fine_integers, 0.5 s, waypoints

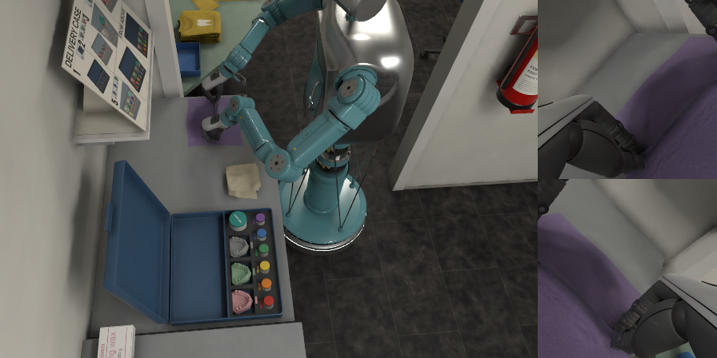R 483 -118 16, -1 0 -100, 100 8 -1, 0, tips 14 37 125, 21 51 126, 4 50 126. L 481 69 17, 0 0 -100, -100 6 0, 0, tips 15 -38 126, 22 -51 126, 4 -51 126. Base. Camera 394 1170 1454, -6 -54 -84, -100 6 4
48304,-11798,1637,-21254,-23085,80,0,1445,3735,12535,2083,5131,12594,380,5047,12609,48057,6878,1672,21502,-22829,-20,0,1489,-3750,12563,2194,-5121,12595,412,-5137,12576,0,0,0

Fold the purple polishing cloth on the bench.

48194,-11669,5363,-21310,-23142,-14,0,1646,5133,12137,2069,4258,12300,424,4566,12391,48094,6969,5502,21644,-22988,45,0,1574,-5128,12150,2057,-4247,12300,444,-4715,12360,-4,21,0
